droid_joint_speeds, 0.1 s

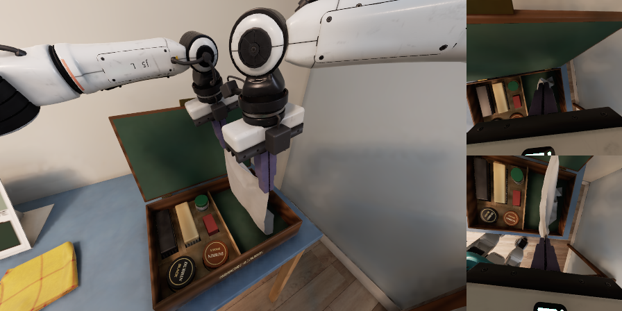R joints 127 13 -103 95 118 -92 44, 408 -42 275, 10 -15 -98, 53 -83 18, 2. L joints 114 22 -99 76 -78 80 -93, 586 74 272, 29 -13 -95, 50 -82 27, 2. Torso joints 360. Base. Head 5 35. Camera 157 9 527, 82 7 -57, 9 -100 0

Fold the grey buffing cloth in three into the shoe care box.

[-0.22, 0.25, -0.26, 0.21, -0.31, 0.25, -0.10, 1.00, -0.27, -0.32, -0.11, -0.31, -0.14, -0.25, 0.00, 1.00, -0.001, 0.000, 0.000, 0.00, 0.00, 0.00]
